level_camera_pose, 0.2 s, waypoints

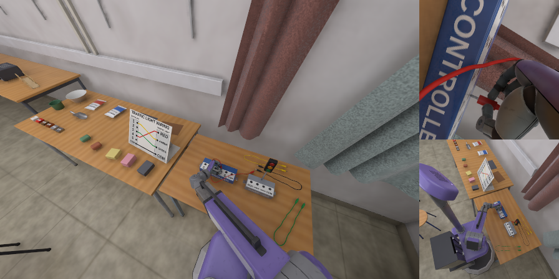R 89 850 488, 93 34 13, -12 -4 99, 0, tips 18 36 104, 19 58 104, 7 33 72, -8 28 67, -17 31 59. Base. Head 23 49. Camera 926, 0 75 66, 100 0 0
R522712372593534513488496599000t500500500i500500500m500500500r500500500l500500500 B500500500 E500500

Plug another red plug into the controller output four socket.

R522713372593534513488496599000t500502498i501495498r500500498l501500501
